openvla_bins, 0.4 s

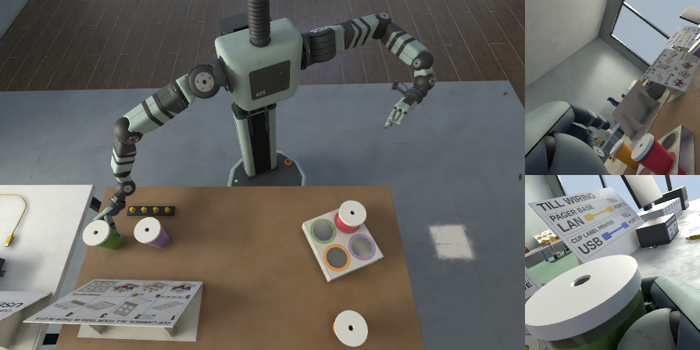R -597 235 1068, 20 97 -16, -98 19 -5, 81, tips 12 -11 103, 18 96 100, 4 83 105, -11 82 102. L 466 -185 1046, -37 80 47, 54 -23 81, 61, tips 13 11 103, 13 -89 104, 6 -36 62, -8 -34 56. Base. Camera 1106, -5 -48 -87

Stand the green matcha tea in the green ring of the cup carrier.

128 128 128 128 128 128 188 128 161 129 127 108 133 128 114 126 128 125 129 128 128 128 128 128 128 191 128 128 128 128 128 128 128 128 128 128 128 128 128 128 128
